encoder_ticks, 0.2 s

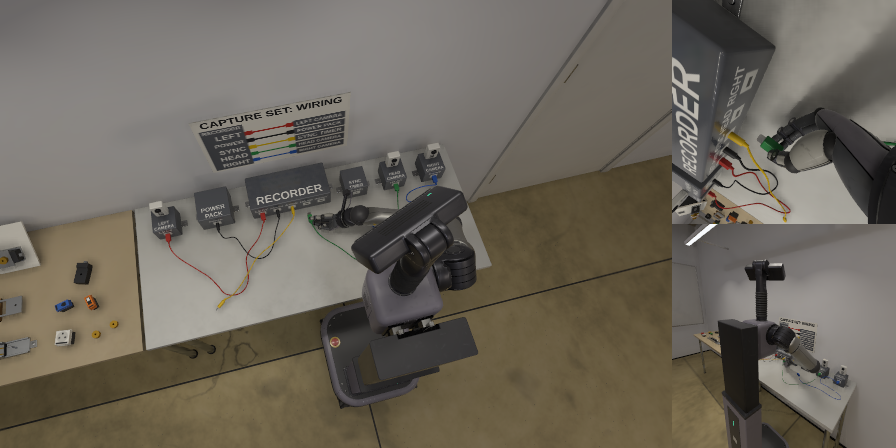R joints 41 26 99 89 54 27 -12, 451 144 51, 32 94 -7, 0 -7 -100, 7, tips 12 29 104, 20 49 105, 5 49 105, -8 36 47. Torso joints 825. Base. Camera -156 229 1514, 36 -10 -93, -24 -97 1
2512,2340,3172,3056,2662,2359,1908,7,12,29,104,20,49,105,5,49,105,-8,36,47,825,0,0,2048

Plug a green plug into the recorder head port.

2523,2323,3165,3013,2671,2338,1887,0,16,59,89,17,35,99,4,33,97,-8,36,47,825,0,0,2048
